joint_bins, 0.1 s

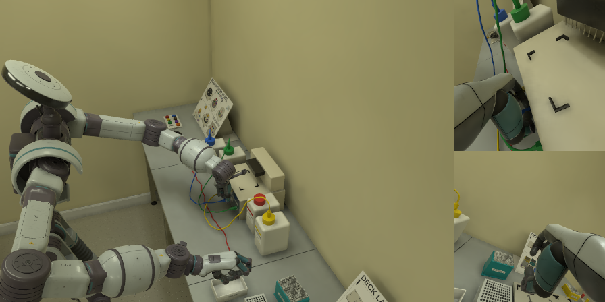R joints 70 101 -82 116 -4 -29 101, 590 -644 243, 52 -14 -84, 82 -22 54, 16, tips 24 33 133, 26 84 135, 8 54 93. L joints 79 9 -82 71 55 -106 156, 742 -46 50, 9 -23 -97, 9 -97 24, 0, tips 23 -44 133, 27 -72 136, 9 -56 78. Torso joints 549. Base. Camera 250 -1488 1394, 27 78 -56, 95 -33 0

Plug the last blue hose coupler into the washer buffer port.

128 128 128 128 128 128 128 34 128 128 128 128 128 128 128 128 128 127 129 128 132 127 127 130 0 128 128 128 128 128 128 128 128 128 128 128 128 128
